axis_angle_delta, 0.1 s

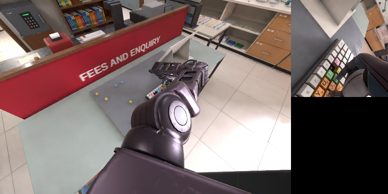R 89 -633 64, -15 24 -96, -54 -83 -13, 14, tips 12 21 104, 13 57 105, 6 36 62, -8 34 55, -18 33 49. Base. Head -72 54. Camera 71 -72 675, 18 -55 -81, -95 -30 0

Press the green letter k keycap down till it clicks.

position: 0.1 0.1 0.1; rotation: 0.92 -0.35 -0.19 0.3; gripper: 1.4; thumb: 0.0 0.0 0.0; index: 0.0 0.1 0.0; middle: 0.0 0.0 0.0; ring: 0.0 0.0 0.0; little: 0.1 -0.1 0.1
base: 0.0 0.0 0.0
